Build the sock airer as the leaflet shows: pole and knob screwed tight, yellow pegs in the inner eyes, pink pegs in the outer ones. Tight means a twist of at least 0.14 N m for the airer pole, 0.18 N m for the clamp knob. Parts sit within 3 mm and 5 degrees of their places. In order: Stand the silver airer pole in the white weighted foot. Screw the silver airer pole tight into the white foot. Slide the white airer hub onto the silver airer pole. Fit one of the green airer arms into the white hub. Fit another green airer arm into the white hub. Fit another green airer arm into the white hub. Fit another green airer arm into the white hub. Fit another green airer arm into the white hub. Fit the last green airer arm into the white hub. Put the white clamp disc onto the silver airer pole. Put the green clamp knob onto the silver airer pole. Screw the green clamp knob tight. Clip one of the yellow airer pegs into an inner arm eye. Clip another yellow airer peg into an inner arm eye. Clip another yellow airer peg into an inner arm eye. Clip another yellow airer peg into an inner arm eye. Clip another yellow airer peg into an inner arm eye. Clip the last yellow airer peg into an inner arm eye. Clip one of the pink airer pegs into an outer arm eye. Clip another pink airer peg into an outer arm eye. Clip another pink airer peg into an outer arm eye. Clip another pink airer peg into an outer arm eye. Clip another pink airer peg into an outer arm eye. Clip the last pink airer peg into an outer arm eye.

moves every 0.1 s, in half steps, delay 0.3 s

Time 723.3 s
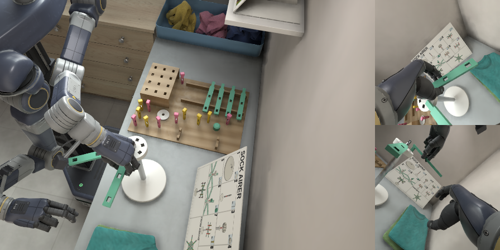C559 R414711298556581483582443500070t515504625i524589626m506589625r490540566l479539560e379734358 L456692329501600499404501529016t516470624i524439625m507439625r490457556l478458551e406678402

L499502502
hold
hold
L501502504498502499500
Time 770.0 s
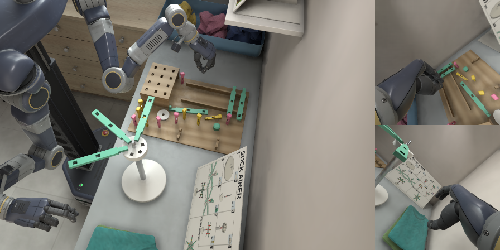C559 R414711298556581483582443500070t515504625i524589626m506589625r490540566l479539560e379734358 L519709440500600500403500525000t515458624i523450625m506449625r490460566l479461559e441701417

L541540511t500521501i501484500m500483501r500500502l500500502
L551550512i500485500m500483501
L561558516i499490499
L568564518i500494500
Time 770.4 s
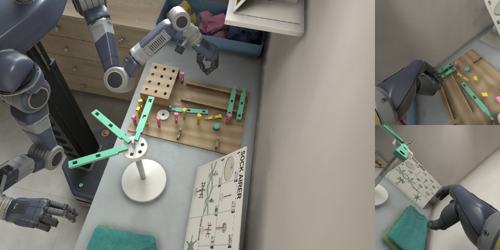C559 R414711298556581483582443500070t515504625i524589626m506589625r490540566l479539560e379733358 L523713441499600500403499525003t515461623i524443626m506443625r490460565l479461558e442702418

L570566519499500498500
L570568519e536502525
L566572518
L561576518
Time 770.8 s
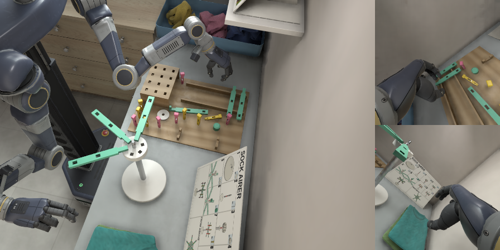C559 R414711298556581483582443500070t515504625i524589626m506589625r490540566l479539560e379733358 L537725444499600500403499525032t515477624i524430625m506430625r490460566l479461559e448703422

L551582518
L538584516
L524580510e509514522
L512568505
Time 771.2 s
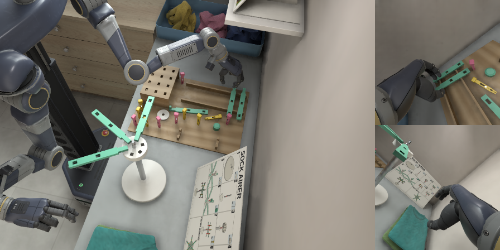C559 R414711298556581483582443500070t515504625i524589626m506589625r490540566l479539560e378734358 L551741447499600500403499525033t515477624i524429625m506429625r490460566l479461559e456704429

L505552503499502498500
L503536503
hold
hold
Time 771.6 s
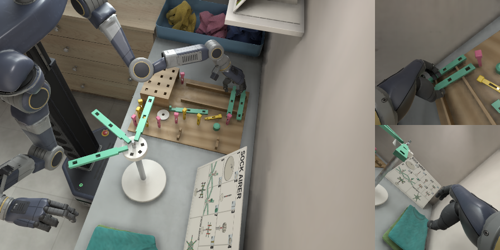C559 R414711298556581483582443500070t515504625i524589626m506589625r490540566l479539560e378734358 L556757449499600500403499525033t515477624i524429625m506429625r490460566l479461559e459707434

L498502501
hold
Lt500498500i500501500m500501500
L502506501t500493499i499503499m500503499r500500499l500500499
L504510501t500498500i500501500m500501500r500500501l500501500
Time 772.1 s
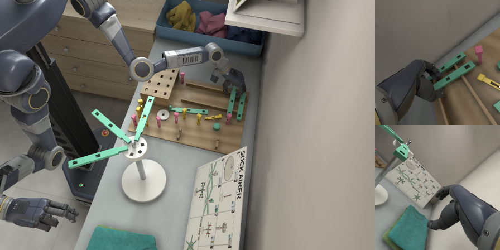C559 R414711298556581483582443500070t515504625i524589626m506589625r490540566l479539560e378734358 L557760449500600500403500526033t515477624i524429625m506429625r490460566l479461559e459708436

L506514500t500493499i499504500m500503499r500500499l500500499
L506516500t500501500i500499500m500500501r500500501l500500501
L504518501t500502500i500500501
L502520501t500504501i500499501
